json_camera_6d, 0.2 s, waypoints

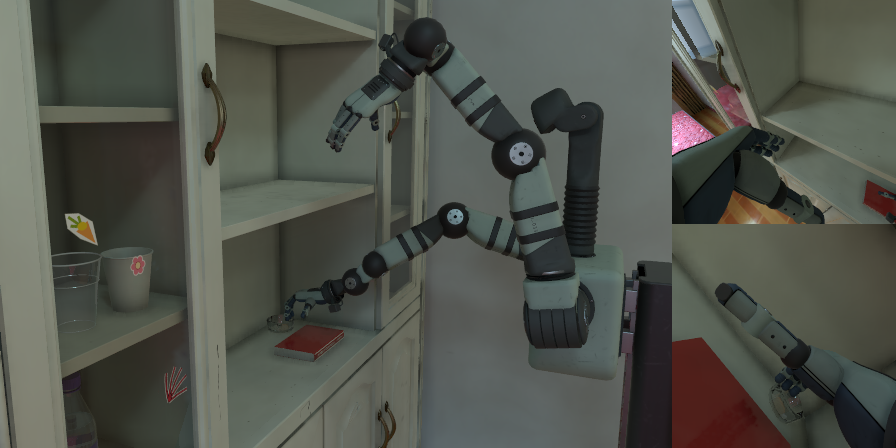R -107 255 1604, -40 86 31, -85 -48 24, 43, tips 103 4 28, 18 59 106, 3 60 105, -11 60 102. L 33 -164 1089, -17 67 72, 80 -33 50, 81, tips 13 10 103, 18 -89 104, 3 -89 105, -11 -90 102. Camera 587, 0 -98 -18
{"right": {"position": [-0.107, 0.255, 1.604], "rotation": [-0.353, 0.163, -0.921, -0.847, -0.475, 0.240], "gripper": 0.043, "thumb": [0.103, 0.004, 0.028], "index": [0.018, 0.059, 0.106], "middle": [0.003, 0.060, 0.105], "ring": [-0.011, 0.060, 0.102]}, "left": {"position": [0.033, -0.164, 1.089], "rotation": [-0.569, -0.665, 0.484, 0.804, -0.327, 0.496], "gripper": 0.081, "thumb": [0.013, 0.010, 0.103], "index": [0.018, -0.089, 0.104], "middle": [0.003, -0.089, 0.105], "ring": [-0.011, -0.090, 0.102]}}

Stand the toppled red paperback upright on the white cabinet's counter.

{"right": {"position": [-0.107, 0.262, 1.606], "rotation": [-0.354, 0.163, -0.921, -0.846, -0.475, 0.242], "gripper": 0.043, "thumb": [0.103, 0.003, 0.028], "index": [0.018, 0.059, 0.106], "middle": [0.003, 0.060, 0.105], "ring": [-0.010, 0.060, 0.102]}, "left": {"position": [0.032, -0.164, 1.089], "rotation": [-0.568, -0.665, 0.484, 0.805, -0.326, 0.496], "gripper": 0.081, "thumb": [0.013, 0.010, 0.103], "index": [0.018, -0.089, 0.104], "middle": [0.003, -0.089, 0.105], "ring": [-0.011, -0.090, 0.102]}}
